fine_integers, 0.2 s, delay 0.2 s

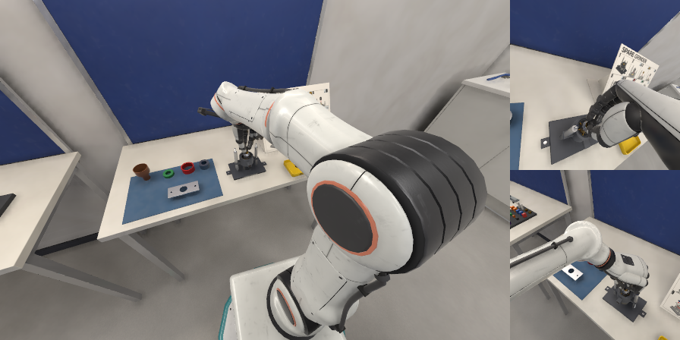R 599 30 132, 0 1 -100, 81 -58 0, 8, tips 21 50 176, 34 79 177, 10 82 178, -14 61 80, -31 59 72. Camera 19 137 592, 68 -17 -72, -25 -97 0
59894,3037,13245,-27913,-14332,-117,850,2054,5047,17612,3396,7880,17746,955,8173,17778,-1410,6139,7950,-3141,5924,7201

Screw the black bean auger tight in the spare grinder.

59932,3054,13265,-28931,-12285,71,0,2370,7566,16668,3106,6793,17312,852,6846,17166,-1448,6098,7969,-3035,5928,7256
